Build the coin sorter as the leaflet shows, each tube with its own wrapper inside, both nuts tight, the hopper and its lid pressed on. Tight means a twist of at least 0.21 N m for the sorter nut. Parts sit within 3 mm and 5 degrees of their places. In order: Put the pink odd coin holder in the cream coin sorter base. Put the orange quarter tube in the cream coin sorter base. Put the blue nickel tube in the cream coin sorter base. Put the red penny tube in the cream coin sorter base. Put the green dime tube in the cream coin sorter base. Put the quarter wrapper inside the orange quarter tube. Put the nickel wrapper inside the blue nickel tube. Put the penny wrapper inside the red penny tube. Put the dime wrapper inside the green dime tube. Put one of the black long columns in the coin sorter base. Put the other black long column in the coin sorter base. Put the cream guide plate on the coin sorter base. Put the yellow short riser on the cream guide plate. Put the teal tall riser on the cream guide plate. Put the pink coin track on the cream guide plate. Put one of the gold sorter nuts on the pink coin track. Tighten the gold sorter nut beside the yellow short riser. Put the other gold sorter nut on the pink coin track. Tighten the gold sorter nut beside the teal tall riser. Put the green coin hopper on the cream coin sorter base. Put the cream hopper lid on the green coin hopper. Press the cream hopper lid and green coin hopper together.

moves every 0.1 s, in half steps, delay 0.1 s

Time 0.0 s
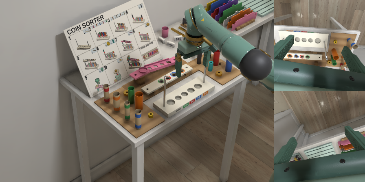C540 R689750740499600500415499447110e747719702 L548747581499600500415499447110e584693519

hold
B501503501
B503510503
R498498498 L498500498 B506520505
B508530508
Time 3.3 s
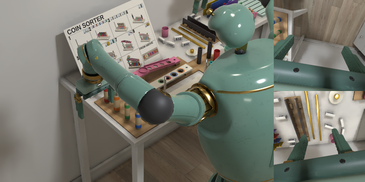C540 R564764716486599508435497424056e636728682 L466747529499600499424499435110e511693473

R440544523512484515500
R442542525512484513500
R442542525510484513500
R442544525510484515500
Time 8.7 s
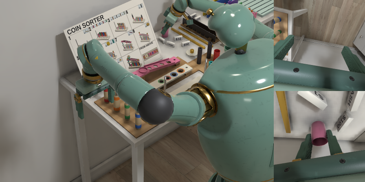C540 R528801731461591516459499409033e608752678 L466747529499600499424499435110e511693473

R507440491
R506432485500498500500
R505436477500494500500
R506448463498488500500
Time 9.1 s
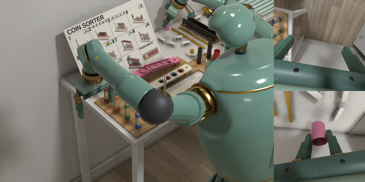C540 R529791730461590517459499409033e611746680 L466747529499600499424499435110e511693473

R504460449498484500500
R503472435500480500500
R502480425500476500500
R501484421500474500500
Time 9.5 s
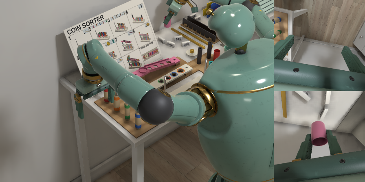C540 R530780718459590512470499405033e617743681 L466747529499600499424499435110e511693473

R501484419498474500500
R501484421498472500500
R503484421498472500500
R503484419500474500500
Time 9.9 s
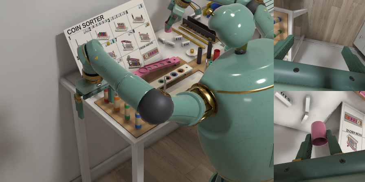C540 R530776701457590504489499401033e622742682 L466747529499600499424499435110e511693473

R503484419500474500500
R503484419498472498500
R501484421498472498500
R501486421498474500500
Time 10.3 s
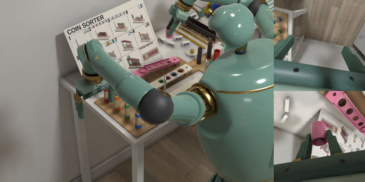C540 R530773684458590496509499400033e624742683 L466747529499600499424499435110e511693473

R503486421498474500500
R505486421500474500500
R503484421500474500500
R503486421498474500500e484488498
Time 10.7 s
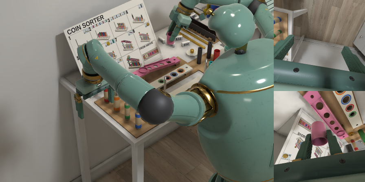C540 R531770669459590488526499404033e622741682 L466747529499600499424499435110e511693473

R503490421498474500500
R501496421500474500500
R501500421500474500500
R499508422500476500500
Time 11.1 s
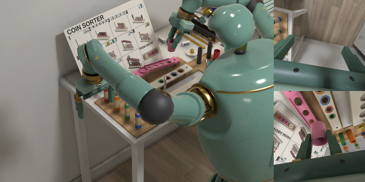C540 R531768649463590479547499412033e618739682 L466747529499600499424499435110e511693473

R499514422498476500500
R501516423498476500500
R501516423500478500500
R501516421500478500500
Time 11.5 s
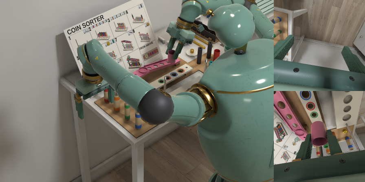C540 R531771632467590473562499422033e611741680 L466747529499600499424499435110e511693473

R499516422498478500500
R499518424498476500500
R500520426500476500500
R500518428500478500500
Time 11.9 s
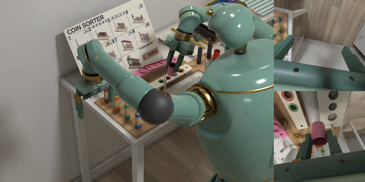C540 R531775615472590467575499434033e601743677 L466747529499600499424499435110e511693473

R501514434500480500500
R500510450500484500500
R500506468500490500500
R500502484
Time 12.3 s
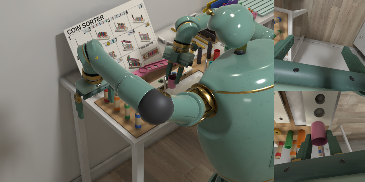C540 R531778601478591464584499445033e592745672 L466747529499600499424499435110e511693473

hold
R502498500498500500500
hold
R502500500
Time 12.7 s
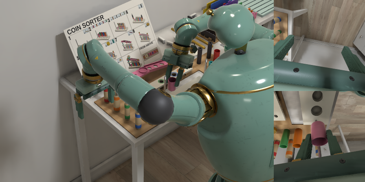C540 R531779599478590463585499447033e591745671 L466747529499600499424499435110e511693473

R500506498
R500512498
R500524498
R500534498
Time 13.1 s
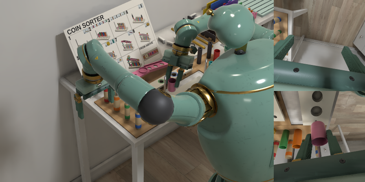C540 R531780599478590463585498447033e591746671 L466747529499600500424499435110e511693473

R500538496
R499540494
R499540494500500502500
R500538496
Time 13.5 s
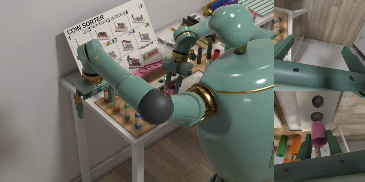C540 R530788598479590463585498447033e591751671 L466747529499600500424499435110e511693473

R500526498
R500516498
hold
hold
